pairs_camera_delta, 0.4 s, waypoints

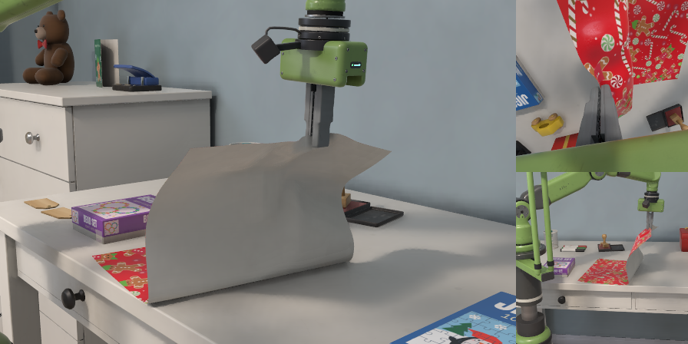R 75 -27 801, -4 97 23, -63 -20 75, 1. Camera 306, 0 -98 -19

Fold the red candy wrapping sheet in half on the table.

position x=+37 y=+54 z=-46 rotation rx=-10.4 ry=+1.5 rz=-8.1 grip=-1
